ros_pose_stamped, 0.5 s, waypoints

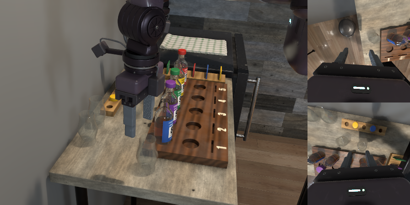R 544 -68 1052, 17 4 -98, 25 -97 0, 42. L 474 353 1056, 0 0 -100, -27 -96 0, 66. Base. Camera 351 894 1414, 15 -86 -49, -98 -19 4
right_pose: {position: {x: 0.5438, y: -0.0676, z: 1.0516}, orientation: {x: -0.988, y: -0.125, z: -0.089, w: 0.011}}
right_gripper: {position: 0.0417}
left_pose: {position: {x: 0.4737, y: 0.3528, z: 1.0564}, orientation: {x: 0.991, y: -0.135, z: 0.001, w: 0.001}}
left_gripper: {position: 0.0656}
base: {forward: 0.0000, left: 0.0000, turn_left: 0.000}

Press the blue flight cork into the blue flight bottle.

right_pose: {position: {x: 0.6420, y: -0.1223, z: 0.9773}, orientation: {x: -0.994, y: -0.010, z: -0.105, w: 0.001}}
left_pose: {position: {x: 0.4735, y: 0.3531, z: 1.0563}, orientation: {x: 0.991, y: -0.135, z: 0.001, w: 0.001}}
